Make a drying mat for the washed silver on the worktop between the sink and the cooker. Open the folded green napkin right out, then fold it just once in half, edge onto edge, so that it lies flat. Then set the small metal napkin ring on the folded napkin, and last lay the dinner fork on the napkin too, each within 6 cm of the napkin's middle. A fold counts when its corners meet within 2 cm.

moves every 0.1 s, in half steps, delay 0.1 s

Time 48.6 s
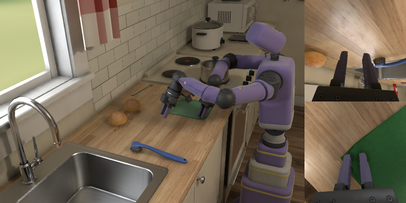C526 R553683585463590477448500585007e599634644 L506667563458590487531500405025e570635535

R504500501500500500495
hold
hold
hold
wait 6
R502480507
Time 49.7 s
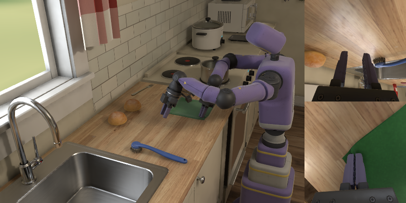C526 R553683585463590477448500585002e599634644 L506667563458590487531500405025e570635535

R498458514
R494440527500502500500 L512498505
R491432543500504500500 L525498511
R485432559501508499500 L548498522
R481440569503512497500 L571498532
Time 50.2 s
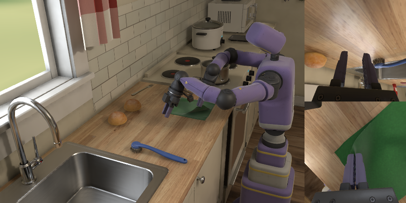C526 R550668595463590478451501587002e601626650 L511667565458590486531500405025e572635533

R480462573503514497500 L584500538
R481484575503516497500 L589504542
R481496572503514497500 L590510543500500497500
R482500565503512497500 L591514542
R484502556503512497500 L587518541
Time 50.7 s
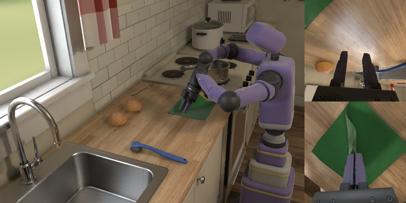C526 R544663612464592484461500592002e604624656 L532668575458590486531500405025e573636530

R488502546501510499500 L580520537
R492502539501508499500 L568520532e487502521
R496502529501506499500 L557518527e487500523
R498502520500504500500 L545512519
R499502516500504500500 L533508514
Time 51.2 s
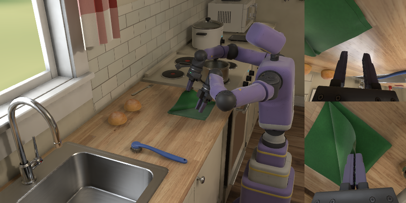C526 R540664623465593488469500595002e605626660 L551674584458590486531500405025e571637535

L519504509
hold
L504500501
hold
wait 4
L504508501
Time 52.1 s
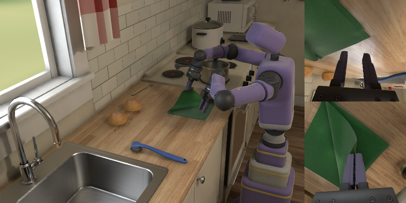C526 R540664624465593488470500595002e605626660 L553674585459590487531500405025e570637536

L504518501
L503526503
L503528503
L503526503
L504522504
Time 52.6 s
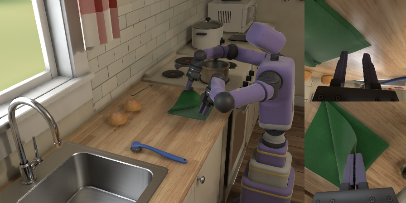C526 R540664624465593488470500595002e605626660 L553681585459590486531500405025e570640536

L504516504
L504510501
hold
hold
hold
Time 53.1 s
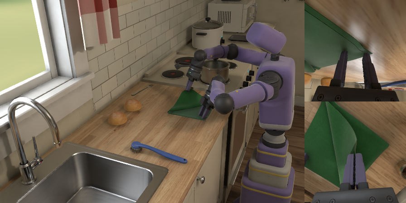C526 R540664624465593488470500595002e605626660 L553683586458590486531500405025e570641537

hold
L501502501
L501498501
L503498500500500500500
hold
L504498501
R504498501
hold
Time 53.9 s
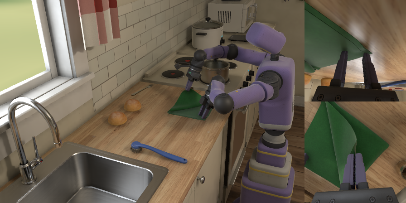C526 R540664624465593488470500595002e605626660 L553683586459590486531500405025e570641537

hold
L503498500500500500493
hold
hold
L504498501500500500503
L504498501500500500495
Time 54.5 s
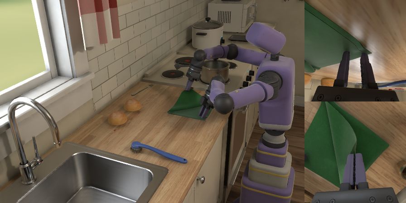C526 R540664624465593488470500595002e605626660 L553683586459590486531500405018e570641537

hold
L501500501500500500496
hold
hold
L504498501499500501492
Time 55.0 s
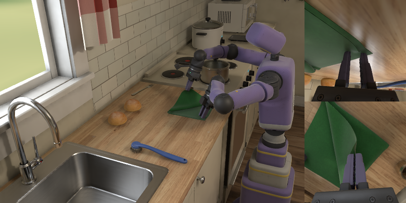C526 R540664624465593488470500595002e605626660 L553683586459590486531500405015e570641537

L504498501499500501492
L503500500500500500492
hold
L503498500500500500495
hold
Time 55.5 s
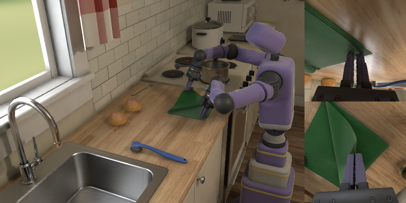C526 R540664624465593488470500595002e605626660 L553683586459590486531499405001e570641537

hold
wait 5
L503496503
L502480504
L502464504
L503460506
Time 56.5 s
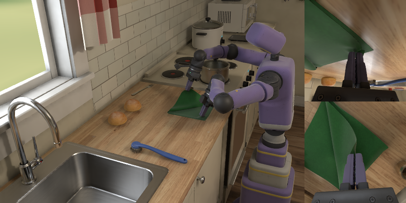C526 R540664624465593488470500595002e605626660 L553679586459590486531499405001e569639537

L503466506
L500480503
L501494501
hold
hold
hold
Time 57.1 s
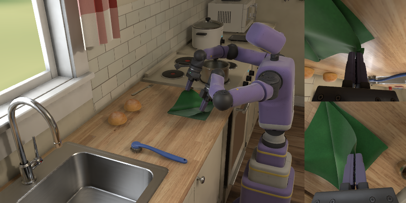C526 R540664624465593488470500595002e605626660 L553675587459590486531499405001e569638538

hold
hold
hold
hold
hold
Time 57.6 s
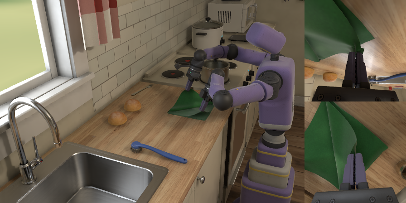C526 R540664624465593488470500595002e605626660 L553675587459590486531499405001e569638538

hold
hold
hold
hold
hold
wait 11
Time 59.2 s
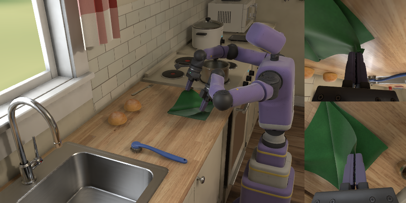C526 R540664624465593488470500595002e605626660 L553675587459590486531499405001e569638538

hold
hold
hold
hold
hold
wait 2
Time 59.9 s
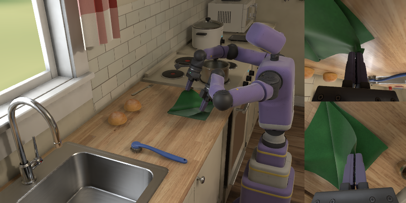C526 R540664624465593488470500595002e605626660 L553675587459590486531499405001e569638538

hold
hold
hold
R504482501496500502500 L501478499499504507500e501480499
R506462503490498502500 L498456496495508514500e501464499
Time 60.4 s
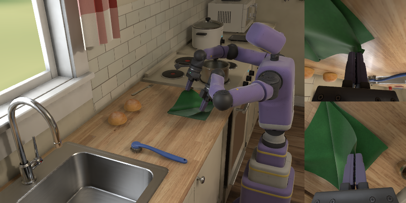C526 R540663624464593487469501595002e605625660 L553673587457589486529500404001e569636538

R510444504486496504500 L495436490490512520500e507454498
R511434502483496504500 L494422486489516525500e512448489
R513426504479496503500 L491414481489518527500e520448481
R514424505478496504500 L487410475487518529500e527450476
R519424506478496504500 L487412467486518530500e532466467
